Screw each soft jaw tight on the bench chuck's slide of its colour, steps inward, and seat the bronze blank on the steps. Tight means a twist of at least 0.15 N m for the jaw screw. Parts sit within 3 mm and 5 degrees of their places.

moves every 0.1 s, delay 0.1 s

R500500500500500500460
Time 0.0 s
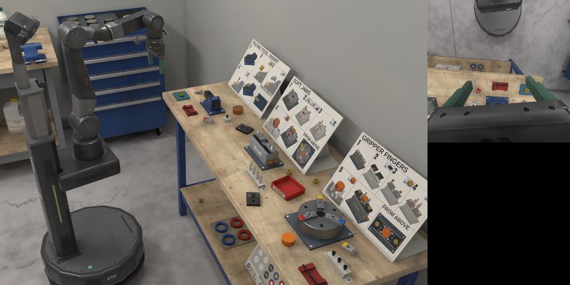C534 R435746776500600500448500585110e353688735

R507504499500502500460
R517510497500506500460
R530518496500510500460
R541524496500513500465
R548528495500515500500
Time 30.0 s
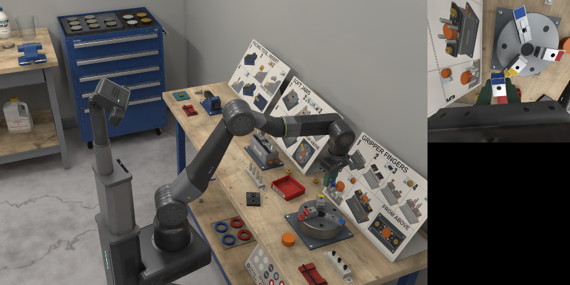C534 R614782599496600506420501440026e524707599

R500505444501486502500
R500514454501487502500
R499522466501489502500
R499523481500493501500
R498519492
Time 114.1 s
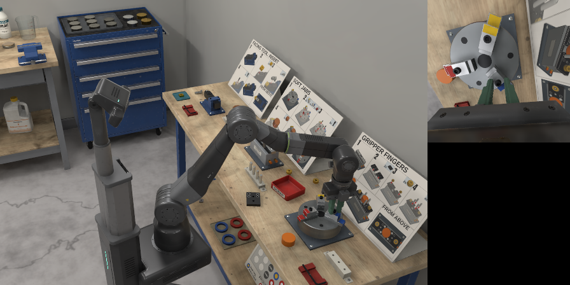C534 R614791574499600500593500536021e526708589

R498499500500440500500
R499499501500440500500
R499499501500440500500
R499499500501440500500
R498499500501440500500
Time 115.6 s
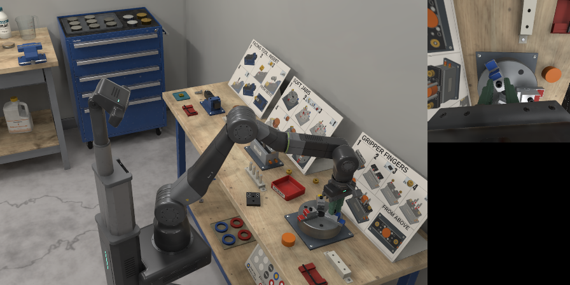C534 R614791573499600500418499443021e526708589

R499499500500444500500
R499499500500465499500
hold
R498499501500498500500
R499499501
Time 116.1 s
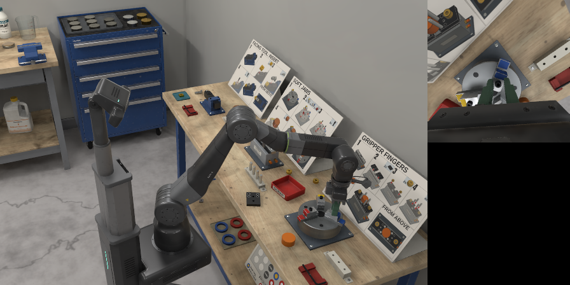C534 R614791573500600500480500402021e526707589

hold
R499499500500505500479
R498499500500526500500
R498499500500547500500
R498499501500558499500
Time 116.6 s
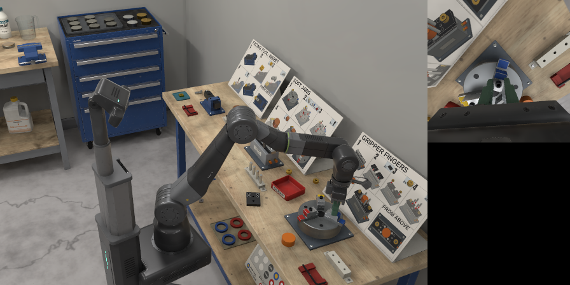C534 R614791573500600500473499404021e526708589

R498498500500560500500
R498498500500560500500
R498498500500560500500
R498498500500560500500
R499498500499560500500
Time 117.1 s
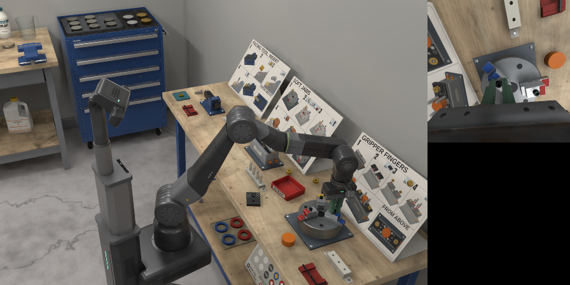C534 R614792573500600500402500478012e526707589

R499498500499560500500
R499498500500560500500
R499498500500560500500
R500498500500560500500
R500499500500560499500
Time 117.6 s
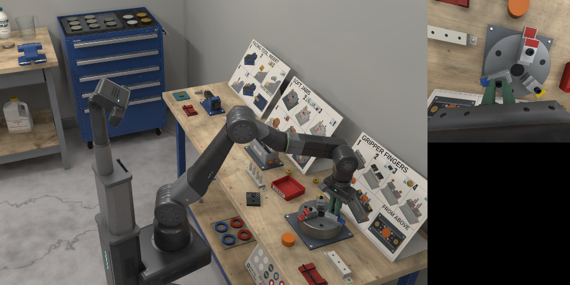C534 R613792573499600500447500585012e526708589

R500498500499560499500
R500498500499560500500
R500498500500560500500
R500498500500560499500
R500499499499560499500
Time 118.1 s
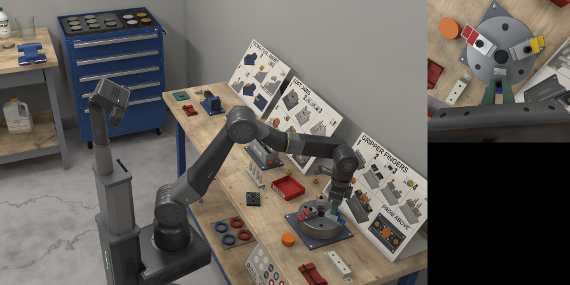C534 R613792574499600500554500584012e526708589

R499498499499560499500
R499498499499561499500
R499498499500561499500
R499498499500560500500
R499498499500560500500
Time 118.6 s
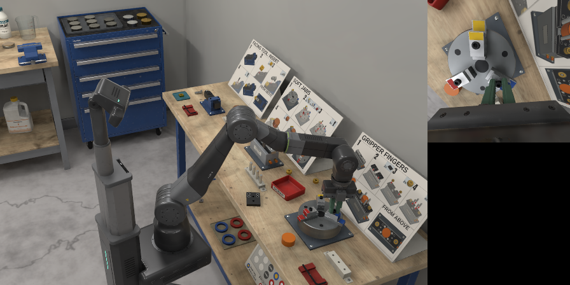C534 R614792574500600500600500499012e526707589

R499498499499560500500
R498498500499560500500
R498498500499552500515
R498498500499510500509
R498498501500465500500
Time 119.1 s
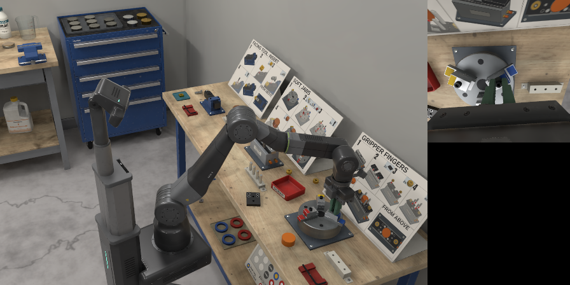C534 R614792574500600500543500410012e526708589

R498498500500444500500
R498499500500440500500
R499500501500440500500
R499499501500440500500
R499499500500440500500
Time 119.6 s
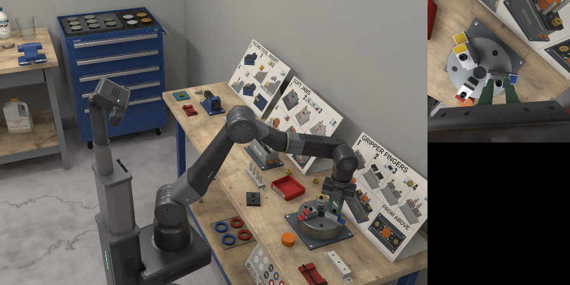C534 R614792574500600500591500460021e526707589

R498499500500440500500
R498500500500440500500
R499499500501440500500
R499499500501440500500
R499499500500440500500
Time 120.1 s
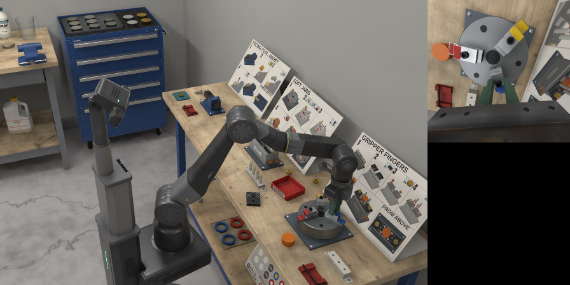C534 R614792574500600500568500573021e526707589

R499499501500440500500
R499499501500440500500
R498499500500440500500
R498498500500440500500
R499498500500440500500
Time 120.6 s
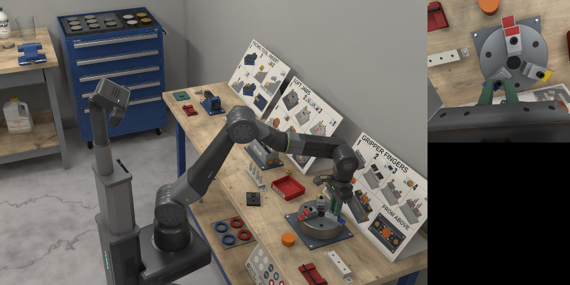C534 R614792574499600500464500593021e526708589

R499499500500440500500
R499499501500440499500
R498499501500440499500
R498499500500440500500
R498499500500440500500
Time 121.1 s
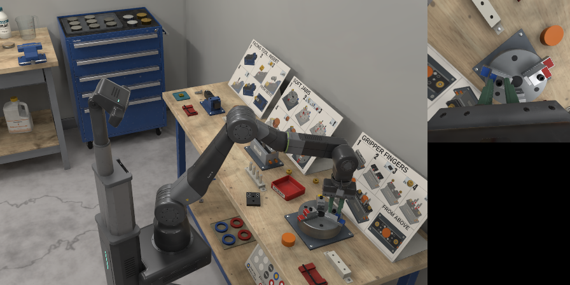C534 R614791574500600500402500519021e526707589

R499499500500440500500
R498499500500440500500
R498499500500440500500
R498499500500448500479
R499499501500490500500
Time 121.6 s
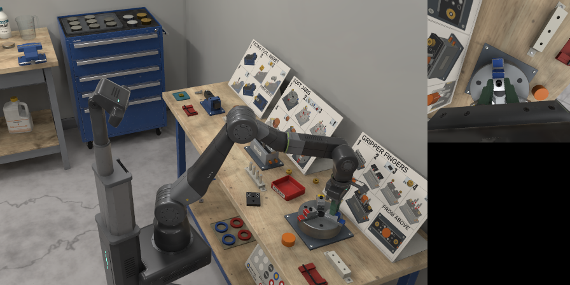C534 R614792574500600500441499419021e526707589

R499499501500535500500
R499499500500556499500
R499499500500560499500
R499499501500560500500
R499499501500560500500
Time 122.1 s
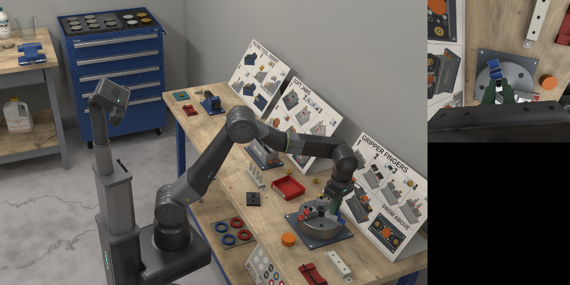C534 R614792573500600500421500438012e526707589

R499499501500560500500
R499499501500560500500
R499499501500560500500
R499499501500560500500
R499499501500560500500
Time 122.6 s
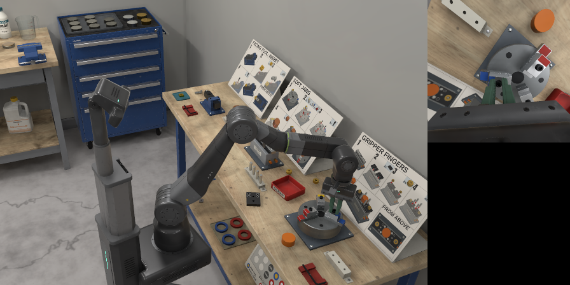C534 R614792573499600500416499554012e526708589

R499499501500560499500
R499499501500560499500
R499499501500560500500
R499499501500560500500
R499499501500560500500
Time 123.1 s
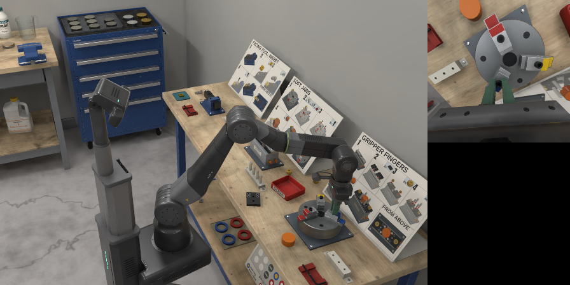C534 R613792574500600500513500599012e526707589

R500499501500560500500
R500499501500560500500
R500499501500560499500
R499499501500560499500
R499499501500560500500
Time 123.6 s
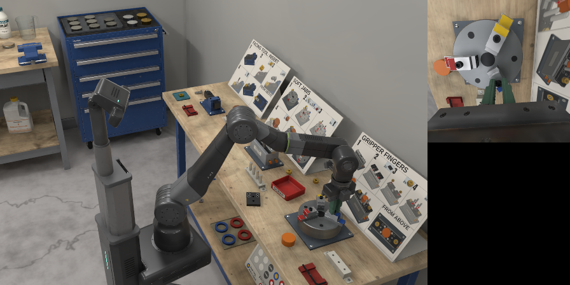C534 R614792574499600500591501542012e526708589

R499499501500560500500
R499499501500560500500
R499499501500560500500
R499499501499560500500
R499499501499556500500
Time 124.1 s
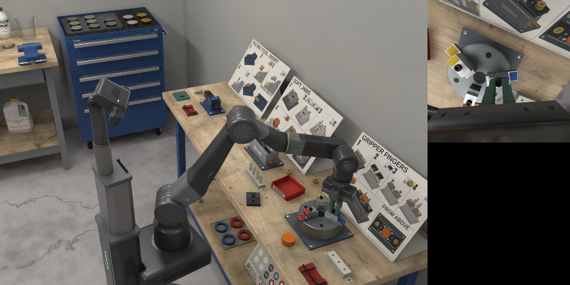C534 R614792574500600500577501436012e526708589

R499499501500535499500
R499499501500513499500
hold
hold
R498499500500475500514
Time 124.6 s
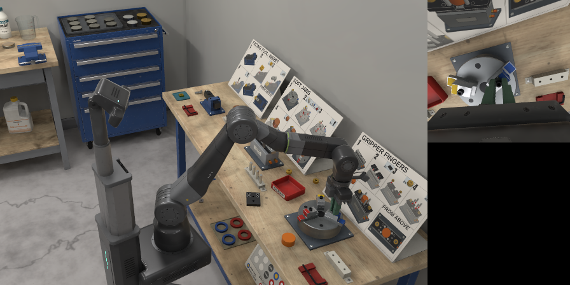C534 R614792574500600500522500402012e526708589

R498499500500450500509
R498499500500440500500
R498499500501439500500
R498499500500440500500
R498498499500440500500
